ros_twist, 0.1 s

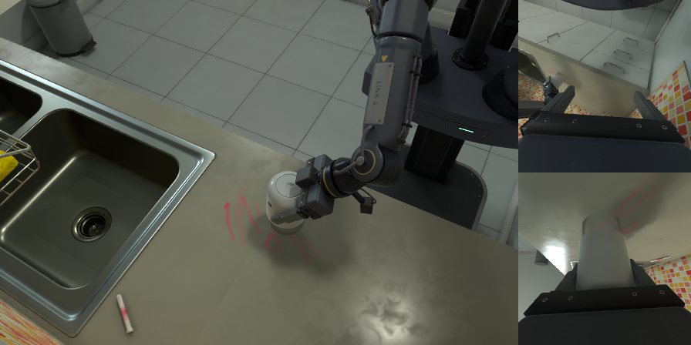R 615 -212 89, 23 -70 -68, 95 31 1, 83. L 243 201 239, 47 -31 -83, -5 92 -38, 110. Camera 1028 32 855, -48 -34 -81, -50 86 -7

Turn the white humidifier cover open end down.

right_twist: {linear: {x: -0.004, y: -0.005, z: -0.070}, angular: {x: 0.00, y: 0.00, z: 0.00}}
right_gripper: {position: 0.074}
left_twist: {linear: {x: 0.000, y: 0.000, z: 0.000}, angular: {x: 0.00, y: 0.00, z: 0.00}}
left_gripper: {position: 0.110}
